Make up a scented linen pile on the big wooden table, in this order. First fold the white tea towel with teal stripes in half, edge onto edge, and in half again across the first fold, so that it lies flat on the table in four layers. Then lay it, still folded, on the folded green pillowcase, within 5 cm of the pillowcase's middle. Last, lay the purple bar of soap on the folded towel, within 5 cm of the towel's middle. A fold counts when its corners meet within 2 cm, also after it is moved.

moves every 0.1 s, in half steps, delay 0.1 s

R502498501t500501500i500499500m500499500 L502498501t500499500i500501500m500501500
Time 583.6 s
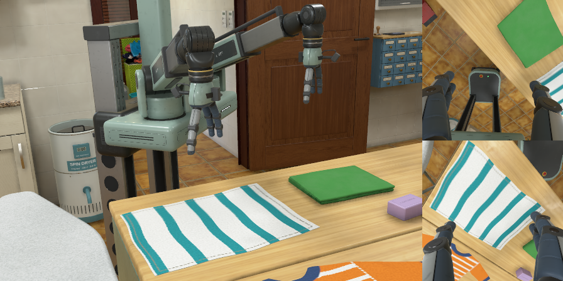C518 R493589526500600500541500591126t500425646i512574647m488574647e487535549 L579582613500600500459500409126t500575645i512426647m488426647e564529632

R495502497500510500500t500512500i500488500m500488500 L494504491498510499500t500488500i500512500m500512500
R487508491500524500500 L484510474498524496500
R480514486500536500500t500511499i500489499m500489499 L476518461496536495500t500489500i500511500m500511500
R477518484500542500500t500507499i500490499m500490499 L473520454496542492500t500492499i500511499m500511499
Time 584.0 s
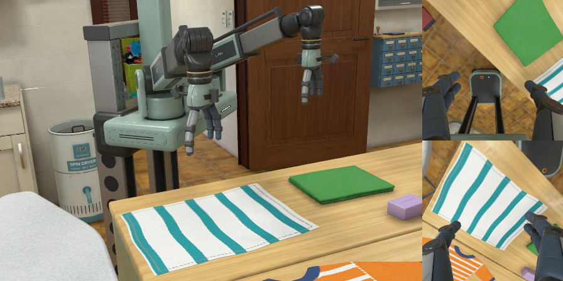C518 R491590525500600500552500586108t500437646i512562647m488562647e485537548 L577583609502600499448500414109t500563646i512438647m488438647e562530630

R477518484500544500500t500506500i500489500m500489500 L475520453495544494500t500494500i500511500m500511500
R477518484500544500500t500506500i500488500m500488500 L473520452493544493500t500494500i500511500m500511500
R477516484500544500500t500506500i500488500m500488500 L472520453495542494500t500494500i500512500m500512500
R477518484500544500500t500507500i500495500m500495500 L473520454495542494500t500493500i500505500m500505500
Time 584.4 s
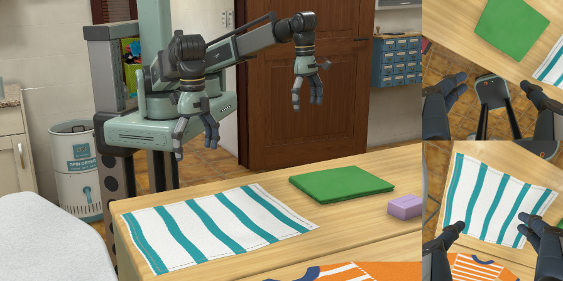C518 R487594522500600500573499568087t500444646i512549647m488549647e481539545 L572587600506600495427500431089t500556646i512450647m488450647e556534624

R477518484500544500500t500508500i500495500m500495500 L473520454495544494500t500492500i500505500m500505500
R477518484500544500500t500509500i500497500m500497500 L473522454493544493500t500492500i500504500m500504500
R477516484500544500500t500498500i500498500m500498500 L473522454493544493500t500502500i500502500m500502500
R477516484497544500500t500506500i500491500m500491500 L475520453494542491500t500494500i500509500m500509500
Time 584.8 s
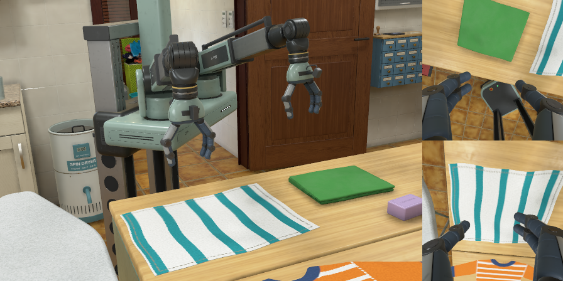C518 R483598518501600501589499545075t500452646i512544647m488544647e478542542 L567592592508599489411502454076t500549646i512456647m488456647e550537620

R475516483497544500500t500503500i500499500m500499500 L475520453496542492500t500497500i500501500m500501500
R477518484500544500500 L473520454495542494500t500495500
R478518482500542500500t500505500i500498500m500498500 L473520454495544494500t500497500i500501500m500501500
R478516482500542500500t500501500i500502500m500502500 L473520454495544494500t500498500i500499500m500499500
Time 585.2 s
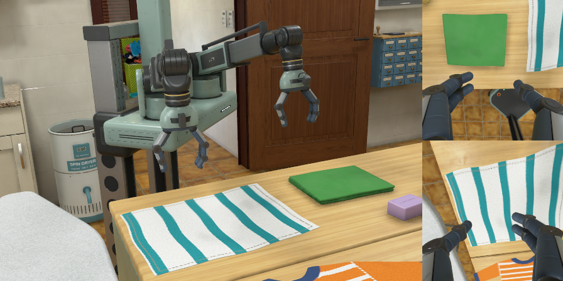C518 R478601515501600500598499519069t500455646i512542647m488542647e474545539 L562595583509598484402505479070t500545646i512458647m488458647e546541615

R477516484500544500500 L475520453495544494500i500499500m500499500
R477516484500544500500 L475522453495542494500
R477518484500544500500i500501500m500501500 L473520454495542494500
R477516484500544500500 L475520456493542493500
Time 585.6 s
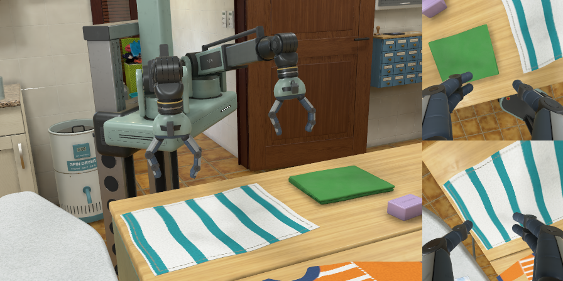C518 R474605512501600500600499492070t500456646i512543647m488543647e471548536 L557600574508598479401509506070t500544646i512458647m488458647e542545609

R477518484500544500500 L475520456493544493500
R477516484500542500500 L473520454495544494500
R477518484499542502500 L475520453495542494500
R477516484499544502500 L475520453495542494500
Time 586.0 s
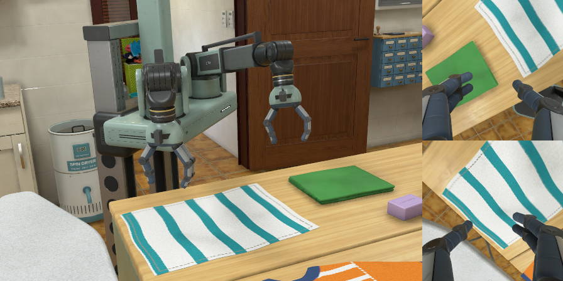C518 R469609508500600500593499462070t500456646i512543647m488543647e467551533 L551604564505596473408515535070t500544646i512457647m488457647e540548604

R477516484500544500500 L475520453495542494500
R477516484498544499500 L476520454495544494500
R477518484498544499500 L476520454495544494500
R477516484500544500500 L475520456493544493500
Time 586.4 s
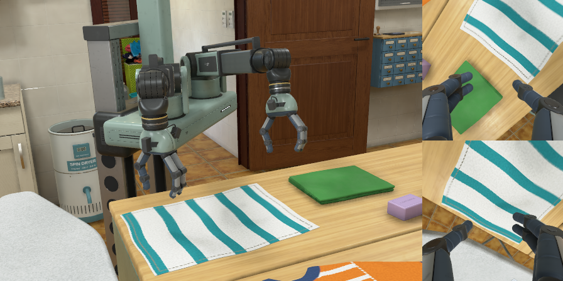C518 R465612505501600499581499441070t500456646i512543647m488543647e464554531 L547607556502595470419519556070t500544646i512457647m488457647e538552598

R477516484500542500500 L473520454494542491500
R479516485500542500500 L473520454495542494500
R479518485500544500500 L475520453495542494500
R477516484500544500500 L476520454495544494500
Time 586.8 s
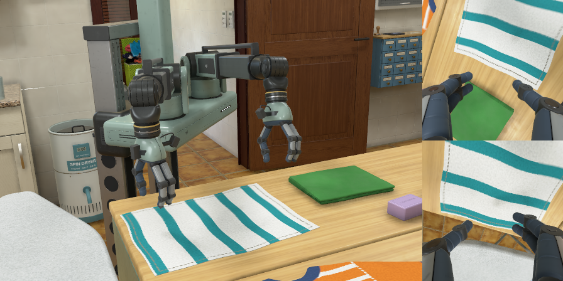C518 R460616502501600500559499419070t500456646i512543647m488543647e460557527 L541612546497594467440525576070t500544646i512457647m488457647e536556592

R477516484499544502500 L476520454495544494500
R477516484499542502500 L476520454495544494500
R484512489500534500500 L481514465495534494500
R492506494 L489508480
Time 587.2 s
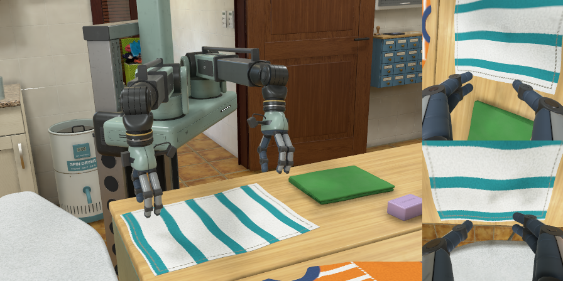C518 R457619499500600499539499408070t500456646i512543647m488543647e457559525 L537615539493594465460529587070t500544646i512457647m488457647e535560584

hold
hold
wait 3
R502496501 L503496502
R500494503
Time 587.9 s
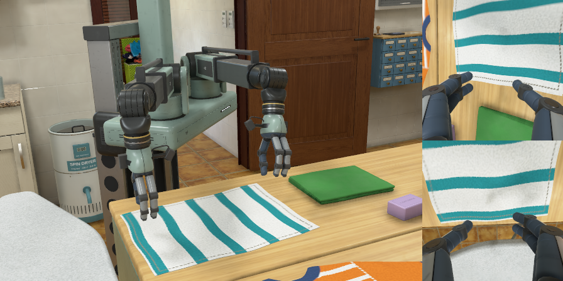C518 R457619499501600499537499407070t500456646i512543647m488543647e456560524 L537616538493593465463530588070t500544646i512457647m488457647e534560584

L502496504
hold
hold
R502498501
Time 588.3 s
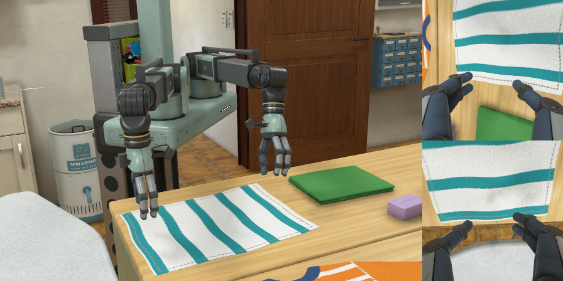C518 R456619499501600499537499407070t500456646i512543647m488543647e456559524 L537616538493593465463530588070t500544646i512457647m488457647e535560584

L502498501
R503518502 L502518501
R503548502 L499548502
R502570504 L499570502502500501500
R502574504 L499574502
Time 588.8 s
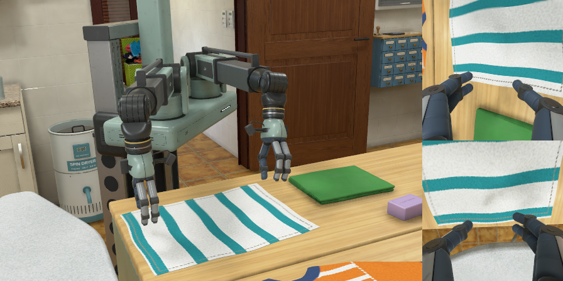C518 R457628499501600500537499407070t500456646i512543647m488543647e457565524 L537624538493594465463530588070t500544646i512457647m488457647e534566584

R500558503 L500562503
R500540503 L500542503
R502528501 L500528503
R502524501 L500522500
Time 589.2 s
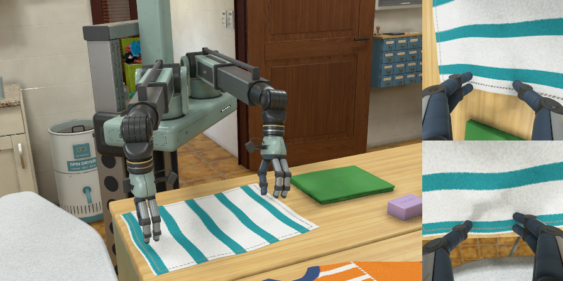C518 R457636499501600499537499407070t500456646i512543647m488543647e457573525 L537632539492594466463529588070t500544646i512457647m488457647e534574584

R502516501 L502518501
R500508503
hold
Lt500501500
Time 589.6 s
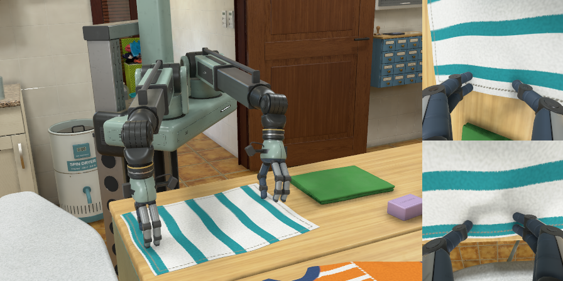C518 R457637499501600499537499407070t500456646i512543647m488543646e457575525 L537634539492594466463529588069t500543646i512457647m488457647e535576584

hold
Lt500502500
R500502503 L500504503501500498500
R500504507 L500506507502500497500
R497504518 L498508513507500497500t500503500
R495504528 L496508524512500496500
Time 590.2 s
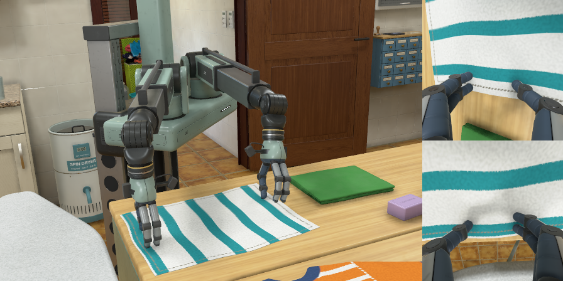C518 R457637500501600499537498407070t500457646i512544647m488544646e457575526 L536634539493594468463527589066t500541645i512457647m488457647e534575583

R494504537 L494508533518500495500t500506501
R493504541t500498500 L491508538519500494500t500507501
R492504546m500498501 L491510540521502495500t500508501
R491504548t500497500 L490510542521500495500
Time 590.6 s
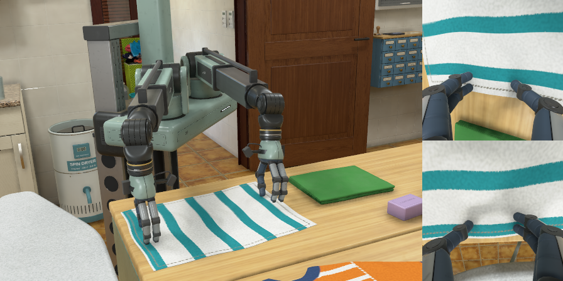C518 R455637506501600499537498407070t500457645i512544647m488544646e455575532 L535635545496598479463518591067t500541645i512457647m488457647e531575583

R493504549i500498500 L490510542522500496500t500508501
R494504547m500496500 L490510542523500494500t500508500
R493504544t500497500i500499500 L491512540521500495500t500508500
R493504541m500495500 L494510537518500495500
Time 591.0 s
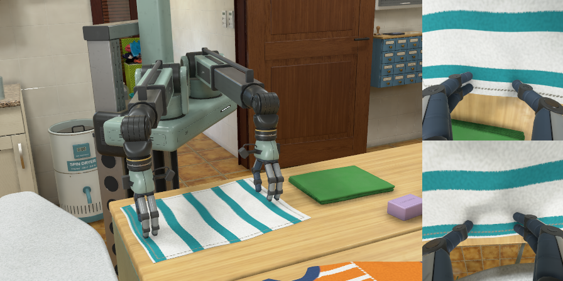C518 R454637513501600498537498407070t500457645i512543647m488545647e454575540 L534636552498600491464508593071t500545646i512457647m488457647e528575582

R493504531t500497500 L495508528513500499500
L497506518t500503500
Rm500496501
Lt500496500i500504500m500505500
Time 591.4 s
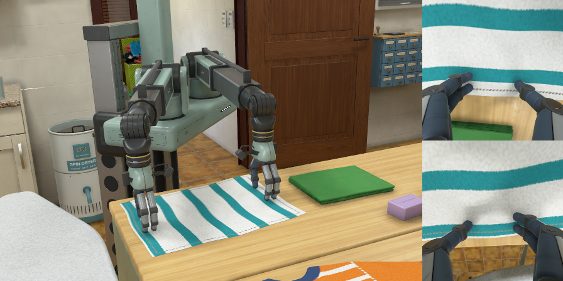C518 R453637518501600498537498407070t500456645i512543646m488544646e454575544 L533637556499600498463502593073t500547645i512457647m488457647e528575582

Lt500488499i500509499m500510499
R500504503m500495500 Lt500483499i500513499m500514499
Li500511499
Li500508500m500509500
